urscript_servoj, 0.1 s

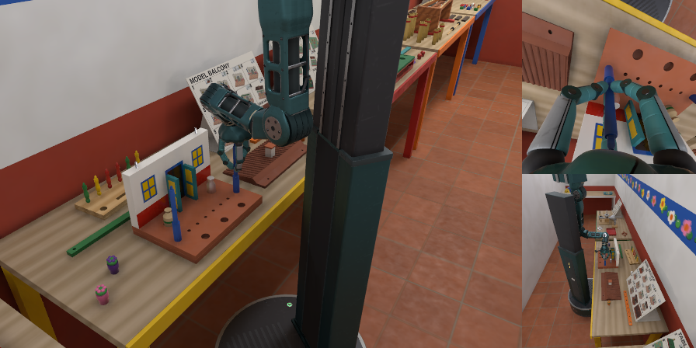R joints 68 -13 106 -39 -89 -95, 103 -236 122, 2 0 -100, 89 45 2, 6, tips 0 -10 152, 10 6 152, -10 6 152. Torso joints 842. Base. Camera 424 821 774, -30 -79 -53, -94 35 0
servoj([1.1895, -0.2247, 1.8448, -0.6786, -1.5550, -1.6637])
rq_move(245)
set_thumb([0.000, -0.010, 0.152])
set_index([0.010, 0.006, 0.152])
set_middle([-0.010, 0.006, 0.152])
set_torso([0.842])
set_base([0.000, 0.000, 0.0000])

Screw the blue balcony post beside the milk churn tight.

servoj([1.1784, -0.1980, 1.8230, -0.6890, -1.6370, -1.5812])
rq_move(212)
set_thumb([0.000, 0.016, 0.135])
set_index([-0.020, -0.012, 0.125])
set_middle([0.020, -0.012, 0.126])
set_base([0.000, 0.000, -0.0001])
